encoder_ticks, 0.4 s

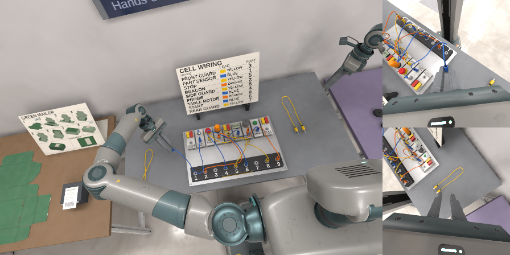R joints 81 58 -68 97 -79 94 -5, 602 -339 278, 0 30 -95, 71 -68 -21, 26. L joints 101 69 -117 91 -56 90 -116, 459 447 178, -42 -39 -82, -73 69 5, 13. Torso joints 775. Base. Camera 29 250 1163, 47 7 -88, -13 -98 -15
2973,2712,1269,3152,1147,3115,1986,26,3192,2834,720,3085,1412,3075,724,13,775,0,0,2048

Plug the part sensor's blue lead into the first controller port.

2972,2712,1269,3151,1146,3114,1986,26,3079,2845,714,3128,1579,3061,657,0,775,0,0,2048
